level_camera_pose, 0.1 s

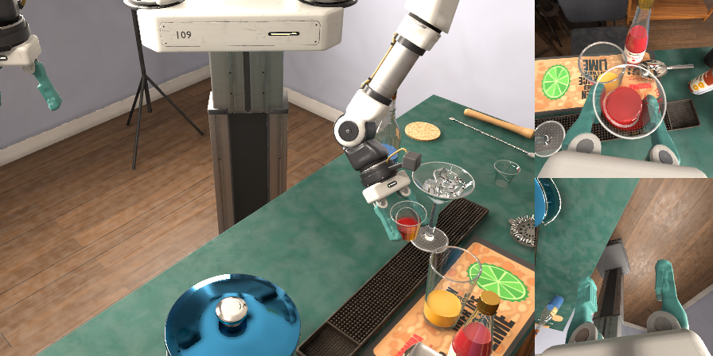R -352 367 672, 0 100 0, -100 0 -1, 72. L 240 627 687, 45 64 -62, -87 15 -48, 44. Camera 824, 0 60 80, 100 1 0
R412592418500600500400500499072 L560657422545564438413515452044

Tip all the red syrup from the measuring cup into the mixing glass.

L573656420559560446420531448035
